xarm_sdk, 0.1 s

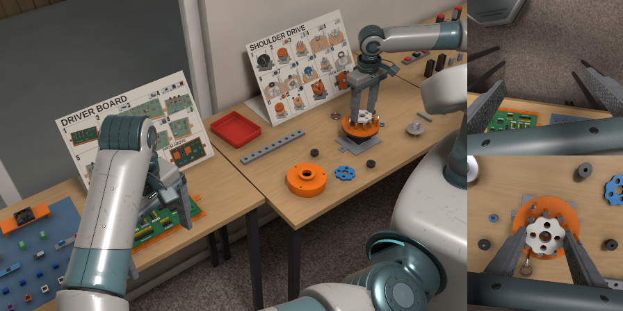R 468 -500 116, 0 0 -100, 30 95 0, 60. L 447 364 358, 0 0 -100, 0 100 0, 128. Base. Camera -40 654 1046, 51 -54 -66, -77 -63 -8
right.set_servo_cartesian([467.9, -500.1, 116.2, -179.9, -0.1, 162.7])
right.set_gripper_position(398)
left.set_servo_cartesian([446.7, 363.6, 358.1, 179.9, -0.1, -179.9])
left.set_gripper_position(850)
base.move(0.0, 0.0, 0.0)

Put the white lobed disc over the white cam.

right.set_servo_cartesian([468.4, -499.4, 116.1, -179.5, 0.2, 162.7])
right.set_gripper_position(497)
left.set_servo_cartesian([446.8, 363.4, 358.1, 179.9, -0.1, -179.9])
